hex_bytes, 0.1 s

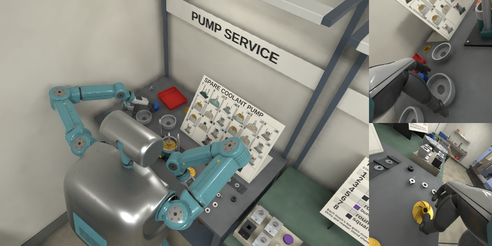R 85 1215 603, 11 99 9, 61 0 -79, 25, tips 17 19 107, 17 74 107, 6 43 74. L -204 1188 1087, 0 100 0, -92 0 -39, 96, tips 15 12 123, 24 -106 124, 6 -106 125. Base. Camera 1240, 2 76 65, 100 -3 0

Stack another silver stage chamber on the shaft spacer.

800800800800800800BDF8008008008008008008008008007FF8008448008008000007FF7BC80E80385E80480182B7FE800800800
